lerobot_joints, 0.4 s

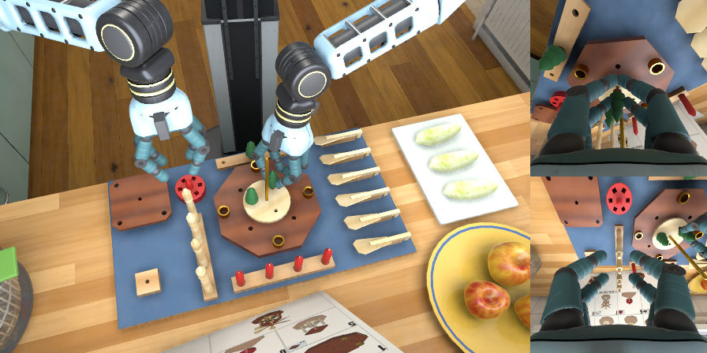R joints 94 37 -86 98 -97 87 141, 531 -117 196, 24 4 -97, -17 98 0, 29, tips 19 -23 131, 19 23 131, -19 23 131, -19 -23 131. L joints 98 30 -111 102 -96 60 124, 494 50 81, 21 -16 -97, 64 77 1, 0, tips 19 4 130, 19 -7 131, -19 -13 130, -19 13 130. Torso joints 782. Base. Camera 886 -4 738, -51 4 -86, 8 100 0
{"right_j1.pos": 93.7, "right_j2.pos": 36.8, "right_j3.pos": -85.6, "right_j4.pos": 97.8, "right_j5.pos": -97.1, "right_j6.pos": 87.3, "right_j7.pos": 140.9, "right_grip.pos": 26, "right_thumb_x.pos": 18.8, "right_thumb_y.pos": -22.9, "right_thumb_z.pos": 131.4, "right_index_x.pos": 18.6, "right_index_y.pos": 22.6, "right_index_z.pos": 130.9, "right_middle_x.pos": -18.6, "right_middle_y.pos": 22.7, "right_middle_z.pos": 131.2, "right_ring_x.pos": -18.6, "right_ring_y.pos": -22.7, "right_ring_z.pos": 131.2, "left_j1.pos": 98.1, "left_j2.pos": 29.6, "left_j3.pos": -110.7, "left_j4.pos": 101.8, "left_j5.pos": -95.9, "left_j6.pos": 59.9, "left_j7.pos": 124.0, "left_grip.pos": 0, "left_thumb_x.pos": 18.6, "left_thumb_y.pos": 4.5, "left_thumb_z.pos": 130.5, "left_index_x.pos": 18.6, "left_index_y.pos": -7.1, "left_index_z.pos": 130.9, "left_middle_x.pos": -18.6, "left_middle_y.pos": -13.4, "left_middle_z.pos": 130.1, "left_ring_x.pos": -18.6, "left_ring_y.pos": 13.0, "left_ring_z.pos": 130.3, "t1.pos": 781.8, "forward.pos": 0.0, "left.pos": 0.0, "turn_left.pos": 0.0}

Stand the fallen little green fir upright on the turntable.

{"right_j1.pos": 93.7, "right_j2.pos": 36.8, "right_j3.pos": -85.7, "right_j4.pos": 97.8, "right_j5.pos": -97.1, "right_j6.pos": 87.3, "right_j7.pos": 140.9, "right_grip.pos": 26, "right_thumb_x.pos": 18.8, "right_thumb_y.pos": -22.2, "right_thumb_z.pos": 131.4, "right_index_x.pos": 18.6, "right_index_y.pos": 22.7, "right_index_z.pos": 130.9, "right_middle_x.pos": -18.6, "right_middle_y.pos": 22.2, "right_middle_z.pos": 131.1, "right_ring_x.pos": -18.6, "right_ring_y.pos": -22.2, "right_ring_z.pos": 131.1, "left_j1.pos": 97.5, "left_j2.pos": 29.5, "left_j3.pos": -111.0, "left_j4.pos": 101.4, "left_j5.pos": -96.5, "left_j6.pos": 59.4, "left_j7.pos": 124.0, "left_grip.pos": 0, "left_thumb_x.pos": 18.6, "left_thumb_y.pos": -1.3, "left_thumb_z.pos": 127.7, "left_index_x.pos": 18.6, "left_index_y.pos": 2.8, "left_index_z.pos": 126.7, "left_middle_x.pos": -18.6, "left_middle_y.pos": -6.2, "left_middle_z.pos": 127.5, "left_ring_x.pos": -18.6, "left_ring_y.pos": 5.8, "left_ring_z.pos": 127.6, "t1.pos": 781.8, "forward.pos": 0.0, "left.pos": 0.0, "turn_left.pos": 0.0}
